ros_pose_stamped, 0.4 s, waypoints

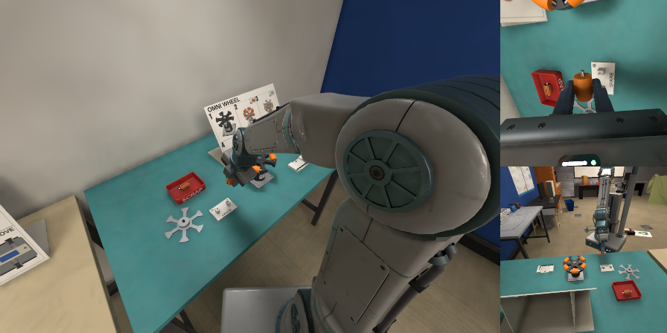R 454 194 144, 30 26 -92, -69 -60 -40, 26. Base. Head -2 43. Camera 6 147 621, 73 -2 -68, -3 -100 0
pose: {position: {x: 0.4542, y: 0.1938, z: 0.1443}, orientation: {x: -0.890, y: 0.406, z: -0.085, w: 0.187}}
gripper: {position: 0.0262}
base: {forward: 0.0000, left: 0.0000, turn_left: 0.000}
head: {pan: -0.033, tilt: 0.750}

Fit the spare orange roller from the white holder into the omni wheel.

pose: {position: {x: 0.5270, y: 0.0838, z: 0.1582}, orientation: {x: -0.882, y: 0.400, z: -0.104, w: 0.226}}
gripper: {position: 0.0003}
head: {pan: -0.035, tilt: 0.750}
